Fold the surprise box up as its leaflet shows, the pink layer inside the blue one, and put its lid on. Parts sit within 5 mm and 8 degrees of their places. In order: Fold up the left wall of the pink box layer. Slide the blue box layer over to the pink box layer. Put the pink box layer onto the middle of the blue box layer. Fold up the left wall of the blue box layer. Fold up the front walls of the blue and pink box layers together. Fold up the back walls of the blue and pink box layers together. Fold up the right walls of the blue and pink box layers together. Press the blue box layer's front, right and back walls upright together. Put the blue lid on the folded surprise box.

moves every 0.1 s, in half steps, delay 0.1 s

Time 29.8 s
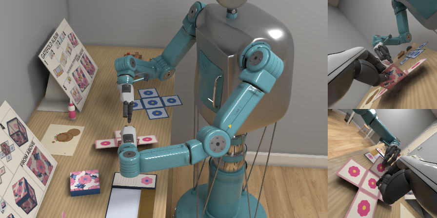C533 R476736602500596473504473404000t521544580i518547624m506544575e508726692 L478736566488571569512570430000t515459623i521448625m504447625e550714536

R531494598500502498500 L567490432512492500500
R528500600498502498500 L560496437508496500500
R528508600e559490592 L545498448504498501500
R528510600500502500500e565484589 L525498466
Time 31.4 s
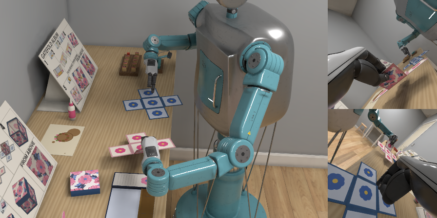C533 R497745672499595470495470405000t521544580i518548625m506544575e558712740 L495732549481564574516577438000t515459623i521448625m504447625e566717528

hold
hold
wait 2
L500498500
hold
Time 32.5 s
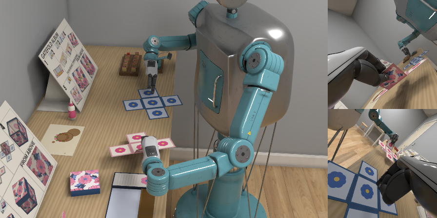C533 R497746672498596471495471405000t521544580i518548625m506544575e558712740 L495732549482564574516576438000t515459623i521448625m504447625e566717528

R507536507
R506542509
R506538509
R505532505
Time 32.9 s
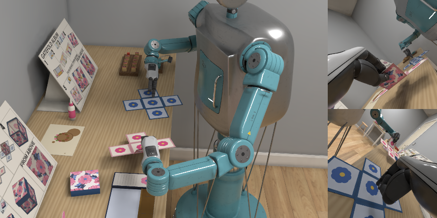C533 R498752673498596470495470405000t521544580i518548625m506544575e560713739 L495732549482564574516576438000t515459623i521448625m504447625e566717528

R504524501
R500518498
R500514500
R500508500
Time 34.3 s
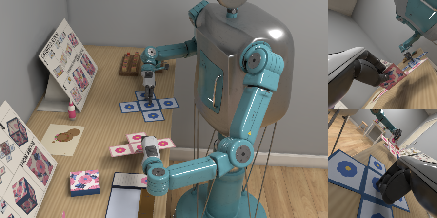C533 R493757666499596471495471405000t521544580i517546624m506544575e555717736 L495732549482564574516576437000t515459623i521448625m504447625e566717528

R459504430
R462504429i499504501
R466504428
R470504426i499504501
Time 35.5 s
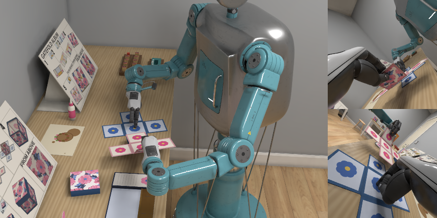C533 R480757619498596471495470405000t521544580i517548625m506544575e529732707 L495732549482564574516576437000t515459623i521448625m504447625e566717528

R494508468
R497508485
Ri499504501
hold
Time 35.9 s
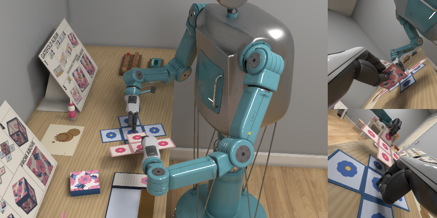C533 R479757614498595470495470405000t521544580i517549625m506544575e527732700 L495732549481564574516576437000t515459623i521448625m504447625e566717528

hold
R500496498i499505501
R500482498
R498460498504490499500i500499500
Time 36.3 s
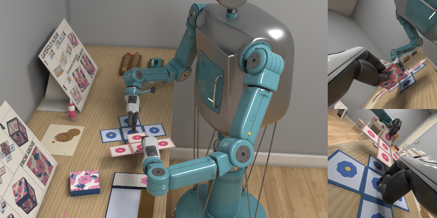C533 R479757614498596471495471405000t521544580i516552626m506544575e526733700 L495732549482564574516576438000t515459623i521448625m504447625e566718528

R498444500508480500500i500499500 L500500502
R498434498508474500500i500497499 L494502517
R501430496508474500500i501496499 L489504534502502500500e500508510
R501436496508474500500 L484504560e498514518
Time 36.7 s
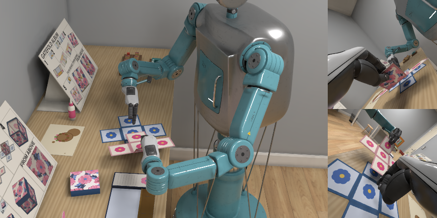C533 R479745613502597475509475404000t521544580i517549625m506544575e517730699 L494732551482564574516577438000t515459623i521448625m504448625e566718529

R500450498508476500500 L478506577500502500500
R498472500506484499500 L477504583
L478502579500502500500
L480502580
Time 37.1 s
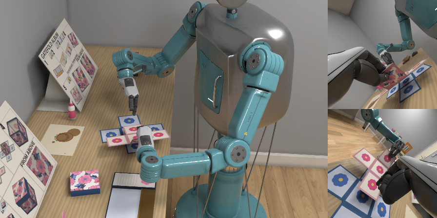C533 R479736613505598481522480405000t521544580i517548625m506544575e507725695 L489733567483564575515577437000t515459623i521448625m504448625e565721534

L480502580
L480504580502502502500
L478506577
L482512560
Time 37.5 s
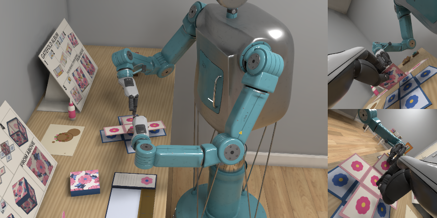C533 R479736613505598481522480405000t521544580i517548625m506544575e506725695 L485734583483564575513577438000t515459623i521448625m504448625e562724542

L488514538500500500500
L494510517
hold
hold
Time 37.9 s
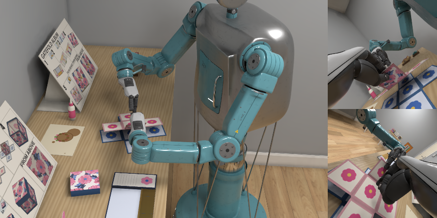C533 R479736613505598481522480405000t521544580i517548625m506544575e506725695 L483736591484564576513577438000t515459623i521448625m504448625e560726547

hold
R502508500 L501510504
R504518501 L500520508
R502526502498500502500 L500524508e498500500
R500530502e520510502 L499522504e497496493
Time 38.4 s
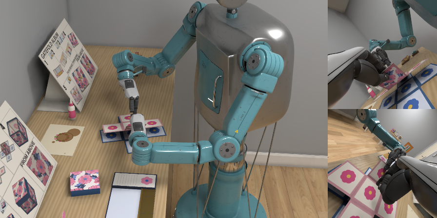C533 R480739613505598481522480405000t521544580i517548625m506544575e507725695 L483738592484563576513577438000t515459623i521448625m504448625e560726548

R500534502 L500518500494500499500
R500534500 L500516498488500498500
R502534500 L500516500482500496500
R504534503 L500516500480500496500
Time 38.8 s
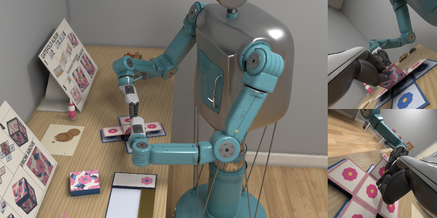C533 R480745614505598480522479405000t521544580i517548625m506544575e511727696 L483742592484568572514574434000t515459623i521448625m504448625e560725546

R502534502 L502516498480500496500
R500532502 L502516498482500496500
R500526500 L500512498488500498500
R500520498 L500508500492500498500
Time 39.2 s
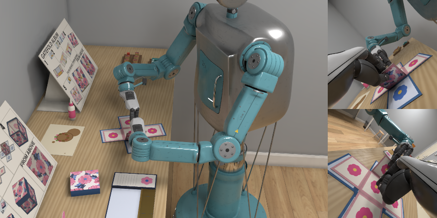C533 R480752614505598480522479405000t521544580i517548625m506544575e513728697 L483746591486577562516564424000t515459623i521448625m504448625e560724544

hold
hold
hold
L500496502
L500492502
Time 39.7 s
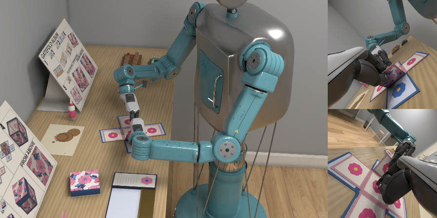C533 R480754614505598480522479405000t521544580i517548625m506544575e514728697 L483747591487579560516562423000t515459624i521448625m504448625e560724544

L500490502
L500490502
L500492502
hold
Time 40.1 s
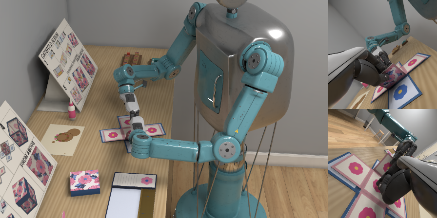C533 R480754614505598480522479405000t521544580i517548625m506544575e514728697 L483745592487579560516562423000t515459624i521448625m504448625e560724544

hold
hold
L500500502
L499500506
L498502508
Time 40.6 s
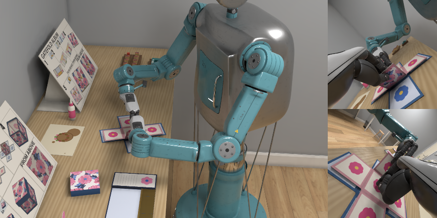C533 R480754614505598480522479405000t521544580i517548625m506544575e514728697 L483744592487579560516562423000t515459624i521448625m504448625e560724544

L499502506
L500504502
L498506500
L500508500
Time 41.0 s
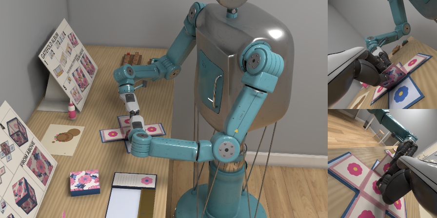C533 R480754614505598480522479405000t521544580i517548625m506544575e514728697 L483745593487579560516562423000t515459624i521448625m504448625e560724544

L500506502
hold
hold
hold
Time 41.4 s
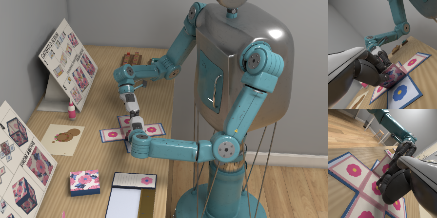C533 R480754614505598480522479405000t521544580i517548625m506544575e514728697 L483746593487579561516562423000t515459624i521448625m504448625e559724545

R495512503498498500500 Lt500494498i500503499m500502499
R491522504498496500500 Lt500499500i500501500m500501500
R493522503 Lt500501500i500499500m500499500
R498514500 L500498498t500502500i500499500m500498500
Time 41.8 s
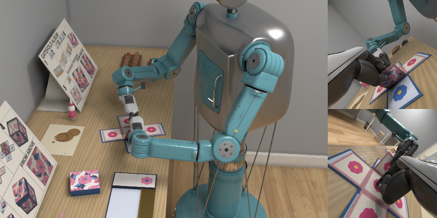C533 R479757614505598479524478405000t521544580i518548625m506544575e514728697 L483746593487579560516562423000t515460624i521447626m504447625e559724545

R500514502 L502490490t500502500i500498500m500497500
L502478482t500502500i500497500m500497500
Ri499501500 L503468474t500509500i500491500m500490500
L504466470t500514500i500485500m500486500
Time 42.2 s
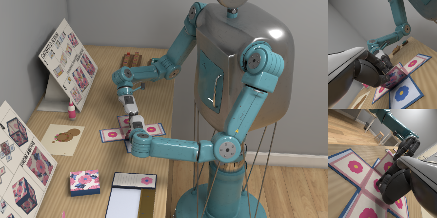C533 R479757614505597478524477406000t521544580i518547624m506544575e514728697 L483743591487579560516562423004t515463624i521444625m504444625e560724544

L504476478i500487500m500487500
R500514502 L502486488t500508500
Ri499502501 L502490492498492498500i500497500
Ri499503501 L500490492495484493500
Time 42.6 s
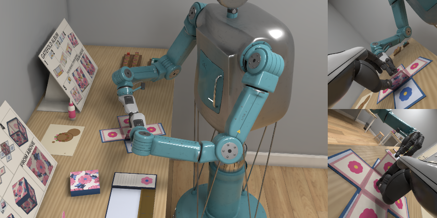C533 R479757614505597478524477406000t521544580i517547624m506544575e514728697 L484738587486579560516562423031t515476624i521430625m504430625e561723540

Ri499502501 L502490492492474490500
Ri499500500 L502490492490468490500
L504490491490466488500
Ri499501500 L504492489490466488500
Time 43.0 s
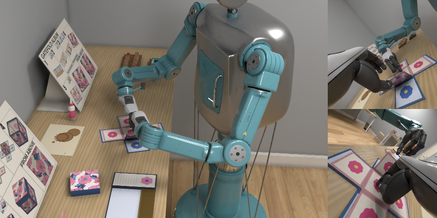C533 R479757614505597478524477406000t521544580i517547624m506544575e514728697 L485736585481583552535555424033t515477624i521429625m504429625e567724538

L504498491490466488500
L504504491490466488500
Ri499503501 L504510493490466488500
L503512495490466490500
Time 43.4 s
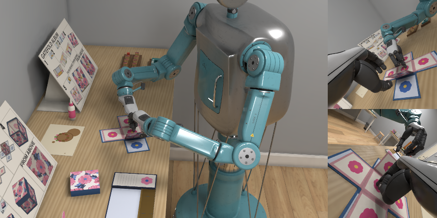C533 R479757614505597478524477406000t521544580i517546624m506544575e514728697 L485736582478589540558545432033t515477624i521429625m504429625e574725536

L503512495490466490500
Ri499503501 L501514494490466488500
L499514496490466488500
Ri499503501 L499512496490466488500
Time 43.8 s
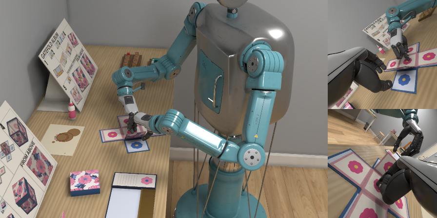C533 R479757614505597478524477406000t521544580i517547624m506544575e514728697 L486739580477593528577535446033t515477624i521429625m504429625e580727537

L501512496488466487500
L501512496488466489500
Ri499503501 L500512498490466490500
L500512498490464488500
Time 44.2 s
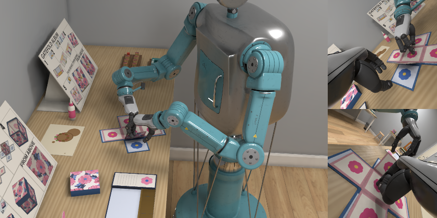C533 R479757614505597478524477406000t521544580i517547624m506544575e514728697 L487742579479597515590525465033t515477624i521429625m504429625e581730543

L499512496488464487500
L499514494488466487500
L499514494488466487500
Ri499504501 L501514494488466487500e482506527
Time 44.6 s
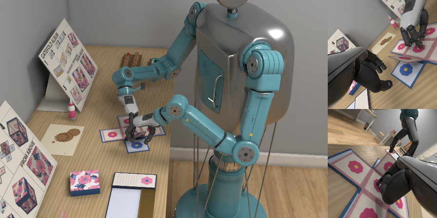C533 R479757614505597478524477406000t521544580i517547624m506544575e514728697 L487744578486599503598515488033t515477624i521429625m504429625e579733551

L501514496488466487500e477500512
L499514496490466488500e471496504
L496512497490466488500e465492503
Ri499505502 L496508497490468490500e462492504
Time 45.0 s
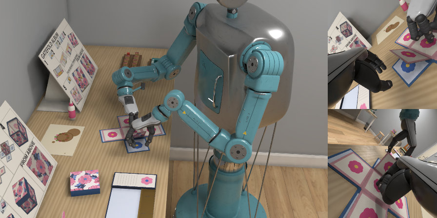C533 R479757614505597478524478406000t521544580i517547624m506544575e514728697 L488747577495600494599506512033t515477624i521429625m504429625e574733555

L498504500493480493500e475494503
hold
Ri499503501
Ri499505501
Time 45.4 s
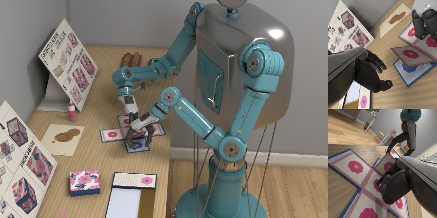C533 R479757614505597478524477406000t521544580i517548625m506544575e514728697 L488748577500599490597502524033t515477624i521429625m504429625e569732556

Ri499504501
Ri499504501
Ri499505502
Lt500504501i500494501m500504498
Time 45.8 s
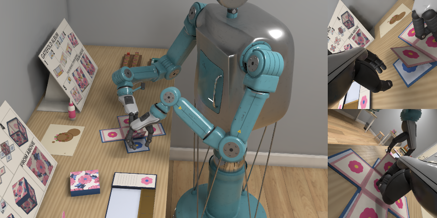C533 R479757614505597478524478406000t521544580i517547624m506544575e514728697 L488748577500599490597502523033t515477624i521429625m504429625e569732556

Lt500514502i498483502m501517487
Ri499503501 Lt500525501i496474500m501526468
Lt500529499i495475498m502522458
Lt500522497i496482496m501510468
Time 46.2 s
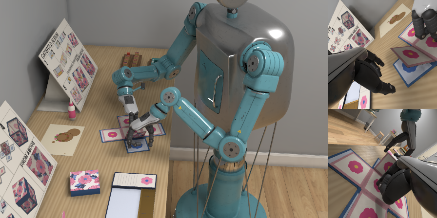C533 R479757614505597478524477406000t521544580i517548625m506544575e514728697 L488748577500599490597502523050t515495626i518408627m505452602e569732556

Ri499504501 Lm501500483
Li499496499m500500492
Lm500500496
hold
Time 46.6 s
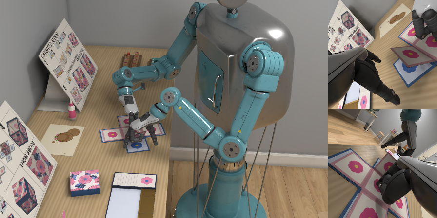C533 R479757614505597478524478406000t521544580i517547624m506544575e514728697 L488748577500599490597502523071t515512623i515394624m506456576e569732556

Ri499505502 Lm500500499
Lt500495501i500506502
L498508500t500489502i500512502
Ri499503501 L498518502t500486501i500515500e502498490
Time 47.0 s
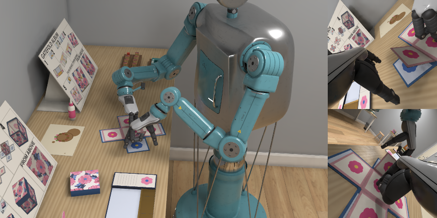C533 R479757614505597478524477406000t521544580i517548625m506544575e514728697 L488748577500599490597502523067t515509624i515398625m506457574e569732556

L498528502t500487497i500512497e507500487
L498532502498500502500t500490493i500510490e509502494
Ri499504501 L498536500t500490486i501511483e515504499
L498536500t501490485i501510486e514504501
